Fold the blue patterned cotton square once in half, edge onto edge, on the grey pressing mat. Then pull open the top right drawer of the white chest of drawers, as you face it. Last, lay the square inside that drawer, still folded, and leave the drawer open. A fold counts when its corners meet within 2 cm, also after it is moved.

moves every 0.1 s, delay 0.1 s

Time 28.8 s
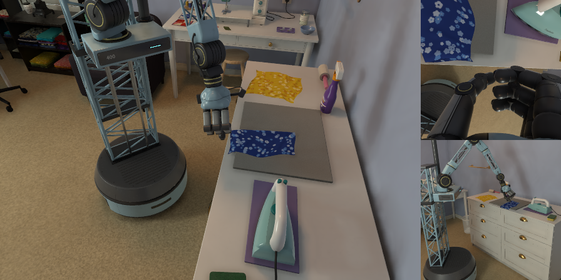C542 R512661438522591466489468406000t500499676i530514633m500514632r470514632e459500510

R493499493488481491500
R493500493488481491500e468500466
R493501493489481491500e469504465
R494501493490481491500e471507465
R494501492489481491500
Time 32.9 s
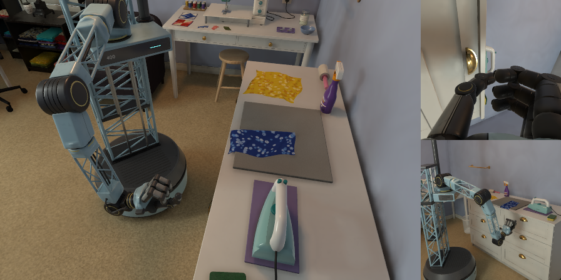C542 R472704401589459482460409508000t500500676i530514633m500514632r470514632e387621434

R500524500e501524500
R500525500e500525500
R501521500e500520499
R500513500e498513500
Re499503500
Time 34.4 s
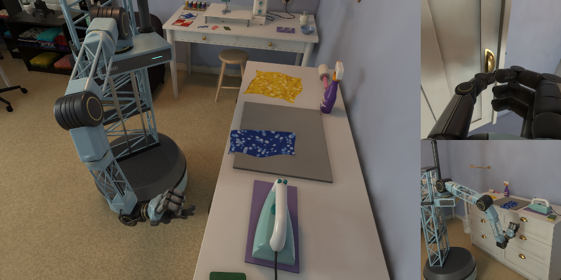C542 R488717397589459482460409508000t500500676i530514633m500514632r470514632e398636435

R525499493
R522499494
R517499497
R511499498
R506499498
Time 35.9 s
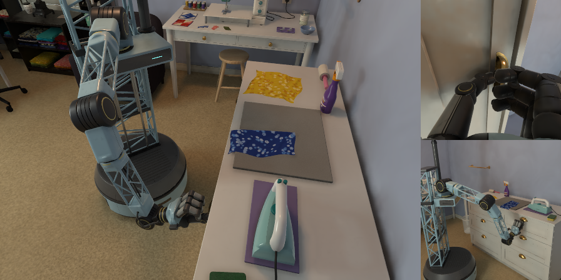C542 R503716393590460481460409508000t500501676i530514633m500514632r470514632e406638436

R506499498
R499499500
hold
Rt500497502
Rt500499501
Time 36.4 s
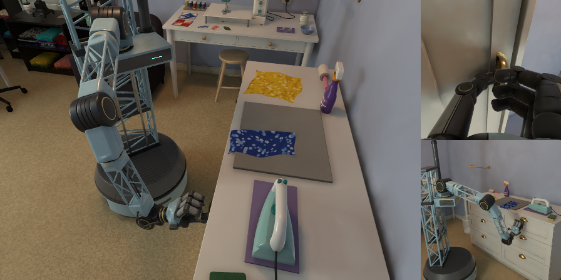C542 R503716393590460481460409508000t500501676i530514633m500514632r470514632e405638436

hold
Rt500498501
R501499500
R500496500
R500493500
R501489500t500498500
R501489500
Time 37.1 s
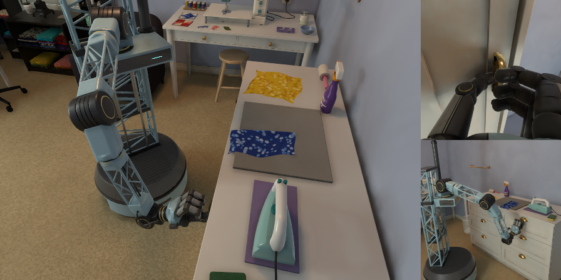C542 R503714393590460481460409508000t500500676i530514633m500514632r470514632e405636436

R501490500
R500492500t500498501
R497495500
R495498501
R493499502t500501500
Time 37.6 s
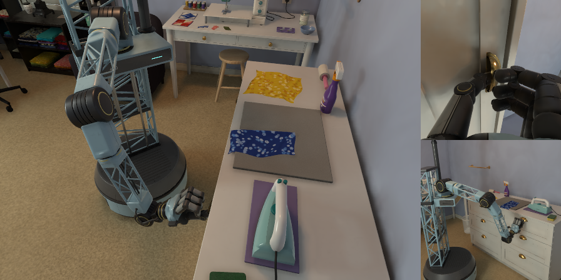C542 R502711393590460481461408508000t500496677i530514633m500514632r470514632e404632435

R490500502t500503499
R488500503t500506498
R485500503t500508496
R481501504t500509496
R475502506t500513494
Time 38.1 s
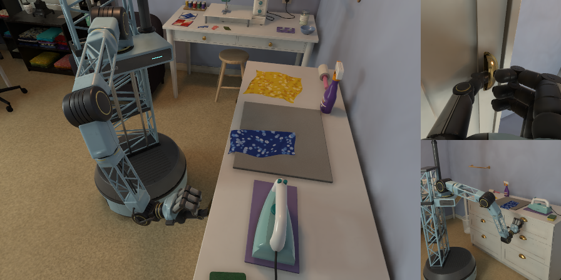C542 R499710394589459481460409508002t500489681i530514633m500514632r470514632e403631434

R467502507
R462501508t500515492
R461500509t500515493
R461500509t500515492
R460499509t500515492e473495500
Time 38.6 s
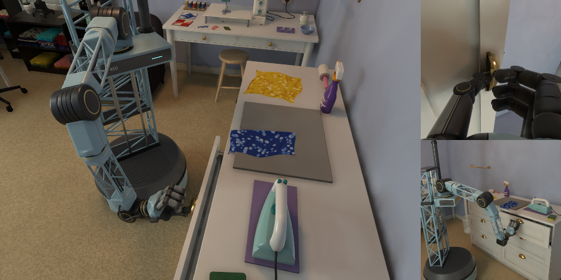C542 R483711397590460481461408508000t500496678i530514633m500514632r470514632e395628433

R459499509t500515492e463500501
R459498509e460500502
R459499509t500513493e459499504
R460498508e457500506
R460498508t500510495e462500506
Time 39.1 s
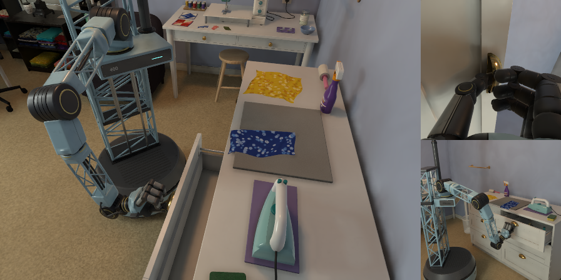C542 R462711402590460481461408508000t500502675i530514633m500514632r470514632e374627435

R460498508e467498506
R460498508t500509496e461500509
R459498508e461500510
R459498509e467499509
R459498508t500509496e465499511
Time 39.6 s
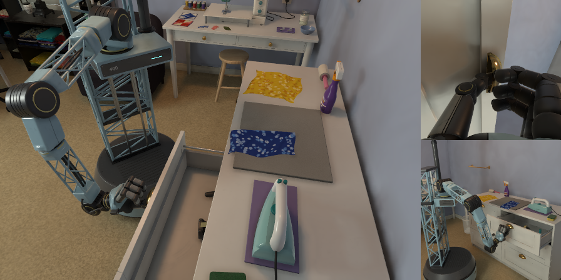C542 R445711405590460481460408508000t500502675i530514633m500514632r470514632e359627438

R461498508t500508496e461501514
R461498508t500507496e466500513
R465498507e475498510
R471498506e483497507
R478498504t500507497e488498505
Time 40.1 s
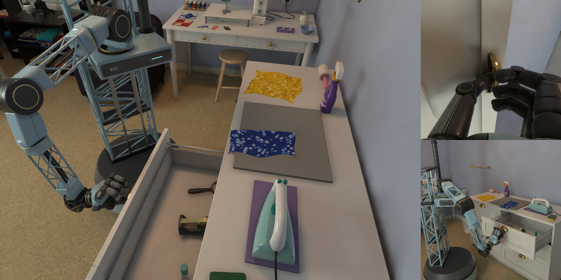C542 R426711409590460481461408508000t500502675i530514633m500514632r470514632e342627444

R484498503t500506497e489500505
R489498502e488501506
Rt500506497e492501504
hold
Rt500505498
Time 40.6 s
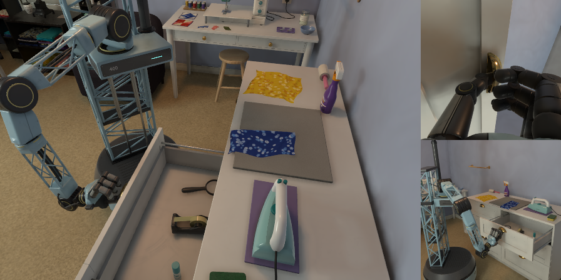C542 R421711410589460481460409508000t500501675i530514633m500514632r470514632e338627446

hold
R498500500
R499505500
R499511500
R498519500t500503498
R495521501
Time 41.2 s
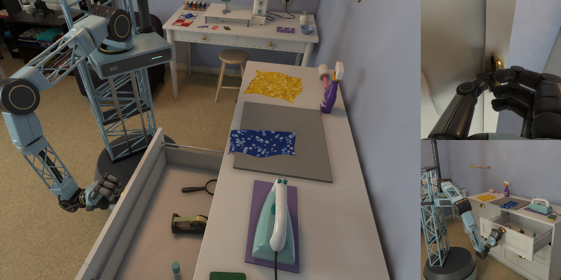C542 R421715410590460481460409508000t500504674i530514633m500514632r470514632e339631446

R490517502t500499500
R483511504t500496502e486512510
R474504505t500495502e472507517
R472494506500500502500e470492515
R479480505500499507500
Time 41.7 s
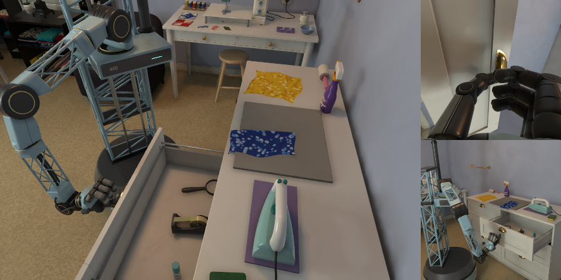C542 R413720411589460481460409508000t500502675i530514633m500514632r470514632e333637450

R488470503501499512500e485443498
R494464502502499513500e486434500
R496463502502498513500e492433500
R498463501502498514500e501430499
R499463500502498514500e507429500
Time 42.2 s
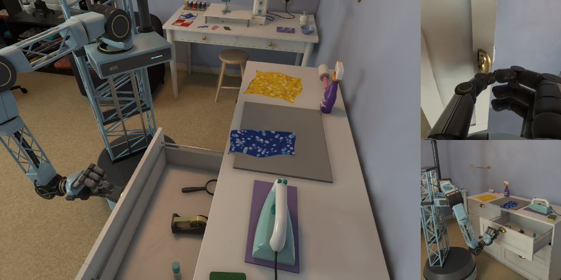C542 R408703413597482482482402505000t500500676i530514633m500514632r470514632e325603451

R499462501502498513500
R500462501501498513500
R504464501501498514500
R508464501502498515500
R512465502502498515500
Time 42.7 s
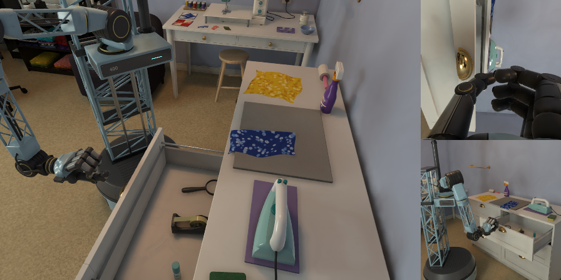C542 R409684413598507484507400501000t500500676i530514633m500514632r470514632e334568454

R516467503502498515500
R521469503502499515500e534440516
R527470503502499516500e539441518
R535472505503498517500e546442520
R543473505503498518500
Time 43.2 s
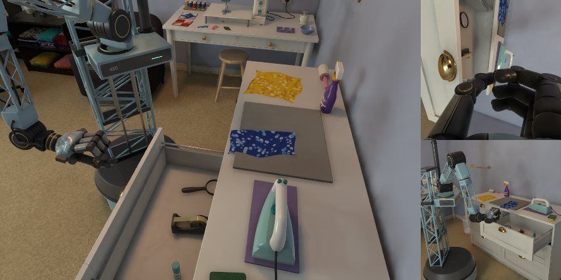C542 R421669415593534487534406498000t500500676i530514633m500514632r470514632e353536463

R548475507503498518500
R550477509502498518500
R551479511502498518500
R551481513502499518500
R551483517502499516500
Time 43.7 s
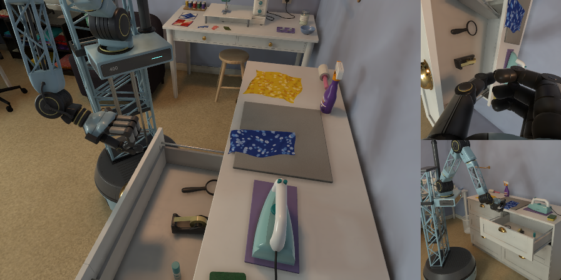C542 R446658420578562491562422496000t500500676i530514633m500514632r470514632e382512478

R550486521502499513500
R549490523501499511500e533481527
R548492526501499509500e528484524
R547494529501499508500e526487521
R546496530501500507500
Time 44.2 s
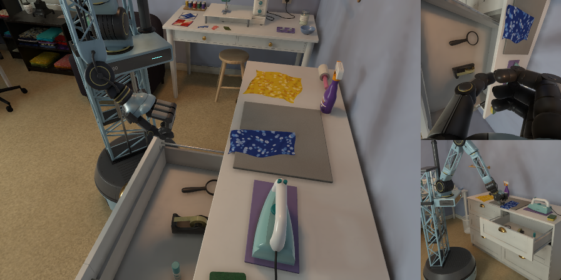C542 R471653433565576494576435495000t500500676i530514633m500514632r470514632e400502491

R545497532501500507500
R545497532501499507500
R545497531501499507500
R544497530501499507500
R540497527500500506500
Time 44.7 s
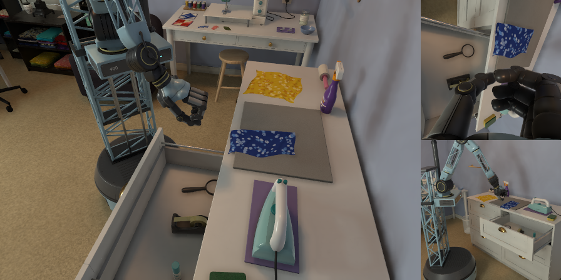C542 R494652450555584496584445495000t500500676i530514633m500514632r470514632e414498502

R533497523500500505500
R523499516
R513499509500499502500
R505500504
R502499502
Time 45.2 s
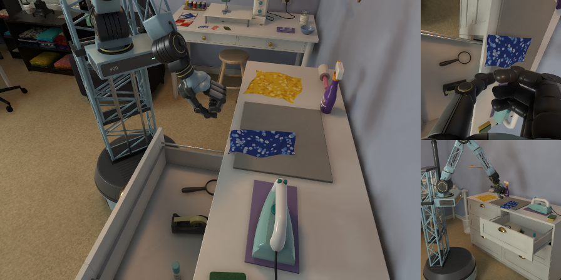C542 R504652457550587496587450495000t500500676i530514633m500514632r470514632e422498507

hold
hold
Rt500499501i500501501m500501501r500501501
Rt500484506i500510518m500506515r500510518
Rt500455510i500544541m500528539r500544541
Rt500435507i500582537m500559545r500582537
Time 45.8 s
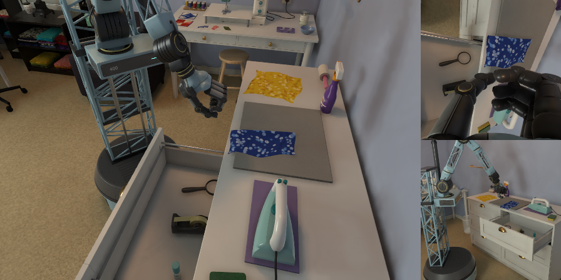C542 R505652457550587496587450495000t500494679i530518643m500517641r470518643e422497507

Rt500424497i500592511m500569529r500592511
Rt500445493i500567489r500567489
Rt500466491i500533485r500533485
Rt500482493i500512492m500508498r500512492
Ri500509493r500508494
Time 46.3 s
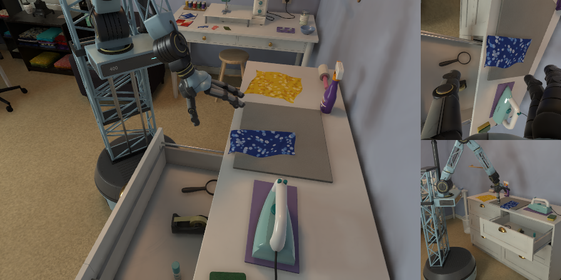C542 R505652457550587496587450495148t500416680i530616664m500588679r470616663e422497507

R500501500t500497498i500506495m500499500r500506495
R501505501500500499500t500503499m500494500
R503509502500500497500t500508499m500491500e492506483
R504514503500500495500t500510499m500489499e487510474
R503516503500501495500t500510499m500489499e485513469
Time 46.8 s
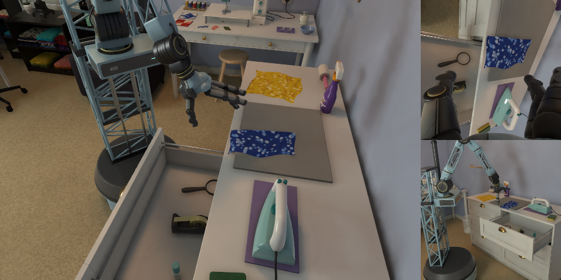C542 R506654458552585496585448495144t500415676i530625657m500582678r470625657e420500501

R504518504500500494500t500509500m500489500e486515467
R505517504500500494500t500507500m500490500e493515472
R505518504500500494500t500506500m500489500e505514481
R505518504500500494500t500506499m500489500e515512488
R505519504500500494500t500507499m500488500e519512490
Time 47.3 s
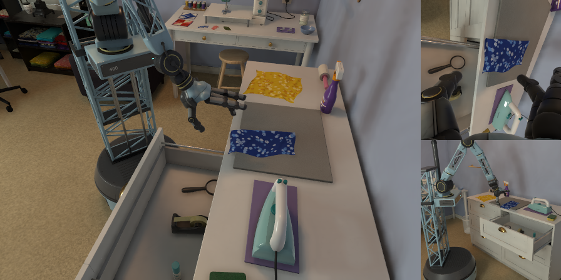C542 R508664460560580496580440495116t500426676i530625657m500566678r470625657e419507489

R505518503500500494500t500508499m500488500
R506523505500500493500t500509500m500488500
R509531506500500489500t500509500m500488500
R511536506499501489500t500509500m500488500
R511535504499501492500t500509500m500488500
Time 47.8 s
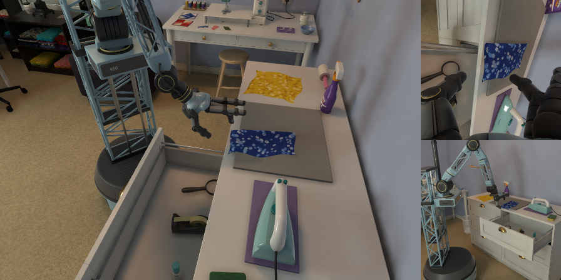C542 R512676462571570496570429495088t500437676i530625657m500548678r470625657e431519478

R512530504t500510500m500488500
R513527502t500510500m500495500
R513522500t500510500m500495500
R510515499t500510500
R505508500t500511500
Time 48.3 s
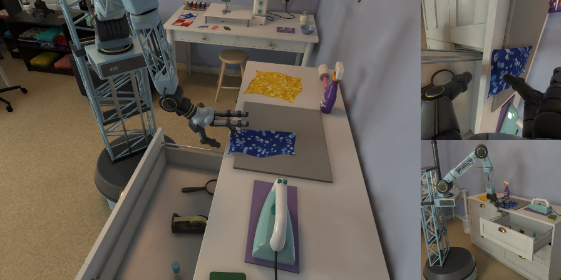C542 R518691463574567495567426495063t500450676i530625657m500537678r470625657e441532471

R502503500t500512500
R500501500t500502500i500499501m500495499r500499501
Rt500501500i500499500m500499500r500499500
Rt500502500i500499500
R500501500t500502500m500499500
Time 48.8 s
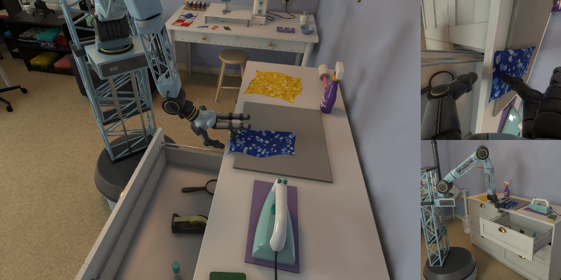C542 R519692463574567495567426495051t500458676i530624658m500533678r470624658e442533471

R500503500t500506499i500498502m500492498r500498502
R500504500t500502500i500501500m500501500r500501500
R500505500t500503500
R500505500
R500506500
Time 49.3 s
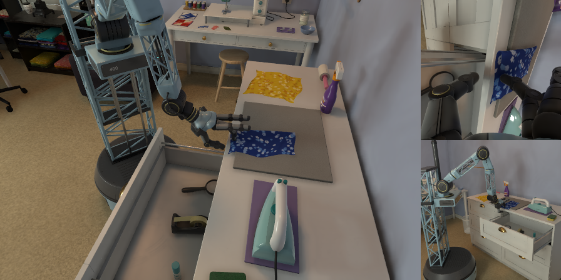C542 R519694463574567495567426495047t500463676i530625657m500533678r470625657e443535470

R500505500
R500506500
R500506500
R500506500
R500499500
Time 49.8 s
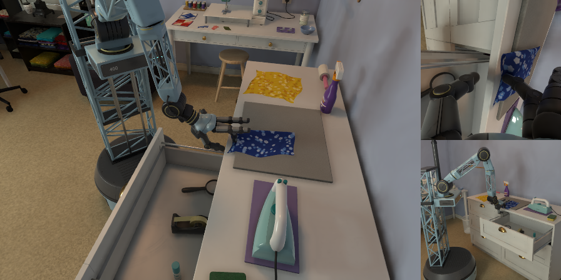C542 R519696463574567495567426495049t500463676i530624657m500535678r470625657e444537468

R501498500
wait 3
Rm500499501
hold
R500501501
R499502501
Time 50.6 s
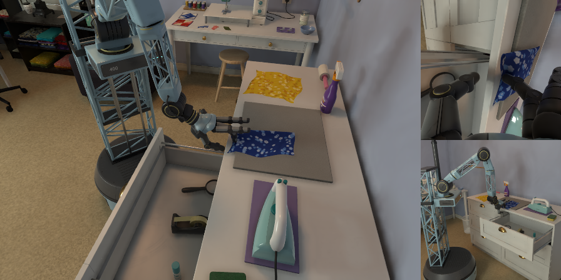C542 R519696463574567495567426495048t500463676i530624657m500535678r470625657e444536469

R496502501
R493501501
R489501501m500497499
R487500500500500500500m500496499
R488500500
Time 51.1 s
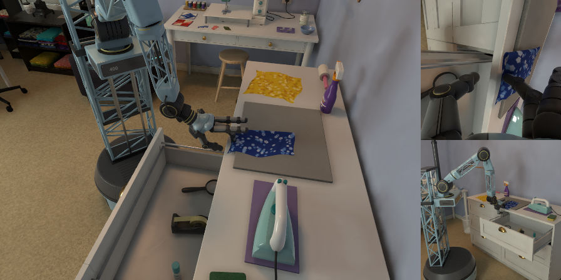C542 R516696464574567495567426495050t500463676i530624657m500537679r470625657e442536468

R491499500m500495499
R495497501
R501494499
R510495497
R516498496m500501500
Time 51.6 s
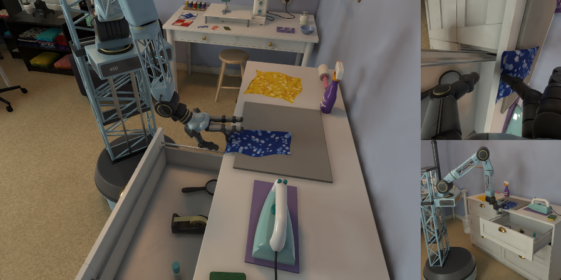C542 R513695463574567495567426495046t500463676i530624657m500532678r470625657e441534468

R516501497m500502500
R512502497
R506504498
R501505499
R496504500
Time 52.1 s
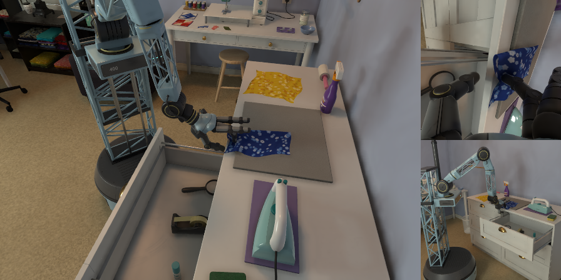C542 R519696462574567495567426495047t500463676i530624657m500534678r470625657e443536468

R492502501m500501501
R488501501
R485500501m500498500
R487500501m500497500
R491500501m500496499
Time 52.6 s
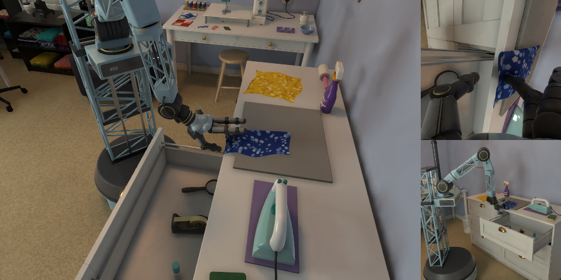C542 R515696462574567495567426495051t500463676i530624657m500537679r470625657e441536467

Rm500496499
R498501500m500496499
Rm500496499
Rm500496500
R500500500m500495500
R500497500
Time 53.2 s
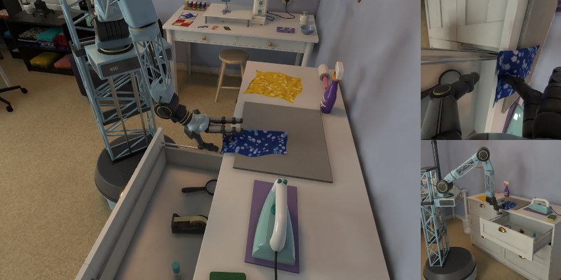C542 R513696462574567495566425495049t500463676i530624657m500536678r470625657e440536467

R502496499m500495499
R507497499m500496499
R512498499m500501500
R513500499
R510502500m500503500
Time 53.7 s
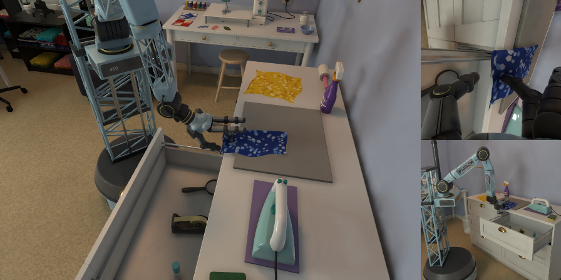C542 R516695462574567495567426495046t500463676i530624657m500533678r470625657e441535468

R505504500m500502500
R501504500
R497502500
R494501500
R490501501
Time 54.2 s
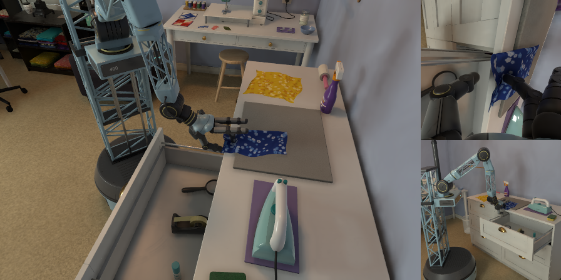C542 R517696462574567495567426495050t500463676i530624657m500537678r470625657e442536467

R489501501m500497500
R490500501
R493500500m500495500
hold
hold
